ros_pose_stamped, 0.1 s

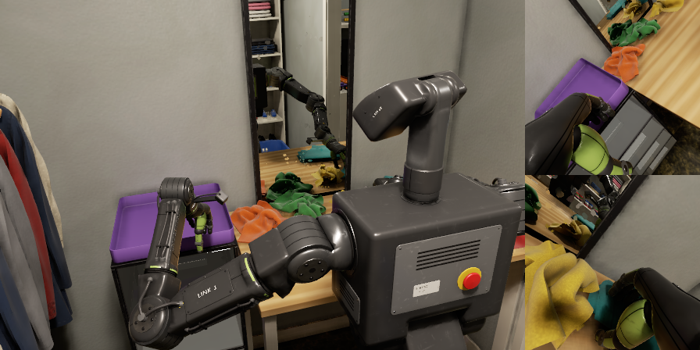R 748 -333 830, 41 -12 -90, 87 -25 43, 55, tips 15 12 125, 21 81 125, 4 82 125, -12 82 122, -28 84 110. L 420 380 993, 0 0 -100, -94 34 0, 74, tips 15 -2 125, 21 -91 125, 4 -91 125, -12 -92 122, -27 -94 107. Base. Camera -544 412 1580, 90 -19 -40, -24 -97 -6
right_pose: {position: {x: 0.7482, y: -0.3329, z: 0.8305}, orientation: {x: 0.778, y: 0.588, z: 0.133, w: 0.176}}
right_gripper: {position: 0.0547}
right_thumb: {thumb_x: 0.0151, thumb_y: 0.0118, thumb_z: 0.1248}
right_index: {index_x: 0.0208, index_y: 0.0813, index_z: 0.1254}
right_middle: {middle_x: 0.0041, middle_y: 0.0816, middle_z: 0.1253}
right_ring: {ring_x: -0.0124, ring_y: 0.0820, ring_z: 0.1217}
right_little: {little_x: -0.0277, little_y: 0.0842, little_z: 0.1096}
left_pose: {position: {x: 0.4202, y: 0.3802, z: 0.9926}, orientation: {x: 0.574, y: -0.819, z: 0.001, w: 0.000}}
left_gripper: {position: 0.0740}
left_thumb: {thumb_x: 0.0151, thumb_y: -0.0022, thumb_z: 0.1248}
left_index: {index_x: 0.0209, index_y: -0.0912, index_z: 0.1254}
left_middle: {middle_x: 0.0042, middle_y: -0.0913, middle_z: 0.1252}
left_ring: {ring_x: -0.0124, ring_y: -0.0920, ring_z: 0.1215}
left_little: {little_x: -0.0273, little_y: -0.0938, little_z: 0.1075}
base: {forward: 0.0000, left: 0.0000, turn_left: 0.000}

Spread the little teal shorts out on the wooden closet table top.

right_pose: {position: {x: 0.7494, y: -0.3327, z: 0.8270}, orientation: {x: 0.779, y: 0.588, z: 0.133, w: 0.174}}
right_gripper: {position: 0.0552}
right_thumb: {thumb_x: 0.0152, thumb_y: 0.0114, thumb_z: 0.1248}
right_index: {index_x: 0.0207, index_y: 0.0815, index_z: 0.1254}
right_middle: {middle_x: 0.0041, middle_y: 0.0817, middle_z: 0.1253}
right_ring: {ring_x: -0.0124, ring_y: 0.0822, ring_z: 0.1217}
right_little: {little_x: -0.0276, little_y: 0.0841, little_z: 0.1096}
left_pose: {position: {x: 0.4194, y: 0.3805, z: 0.9928}, orientation: {x: 0.573, y: -0.819, z: 0.001, w: 0.001}}
left_gripper: {position: 0.0741}
left_thumb: {thumb_x: 0.0152, thumb_y: -0.0020, thumb_z: 0.1248}
left_index: {index_x: 0.0209, index_y: -0.0916, index_z: 0.1254}
left_middle: {middle_x: 0.0041, middle_y: -0.0908, middle_z: 0.1252}
left_ring: {ring_x: -0.0124, ring_y: -0.0919, ring_z: 0.1215}
left_little: {little_x: -0.0271, little_y: -0.0937, little_z: 0.1075}
base: {forward: 0.0001, left: -0.0001, turn_left: 0.000}
